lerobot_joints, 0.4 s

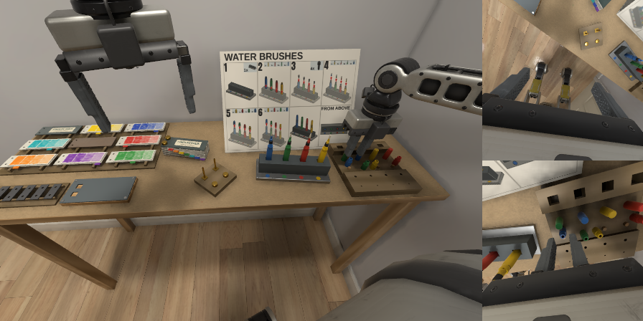R joints 61 89 -69 99 88 -82 30, 360 -492 74, 0 0 -100, -35 -94 0, 25. L joints 109 10 -80 85 107 -104 79, 403 -15 292, 0 0 -100, 0 -100 0, 110. Torso joints 372. Camera 114 -33 448, 65 -29 -71, -41 -91 0
{"right_j1.pos": 61.4, "right_j2.pos": 89.0, "right_j3.pos": -69.0, "right_j4.pos": 98.6, "right_j5.pos": 88.4, "right_j6.pos": -82.4, "right_j7.pos": 30.1, "right_grip.pos": 22, "left_j1.pos": 108.5, "left_j2.pos": 9.7, "left_j3.pos": -79.8, "left_j4.pos": 84.6, "left_j5.pos": 107.5, "left_j6.pos": -104.4, "left_j7.pos": 78.8, "left_grip.pos": 100, "t1.pos": 372.1}

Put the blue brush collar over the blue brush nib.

{"right_j1.pos": 60.4, "right_j2.pos": 88.7, "right_j3.pos": -69.6, "right_j4.pos": 98.3, "right_j5.pos": 87.9, "right_j6.pos": -80.9, "right_j7.pos": 30.3, "right_grip.pos": 22, "left_j1.pos": 108.5, "left_j2.pos": 9.7, "left_j3.pos": -79.8, "left_j4.pos": 84.5, "left_j5.pos": 107.5, "left_j6.pos": -104.4, "left_j7.pos": 78.8, "left_grip.pos": 100, "t1.pos": 372.1}
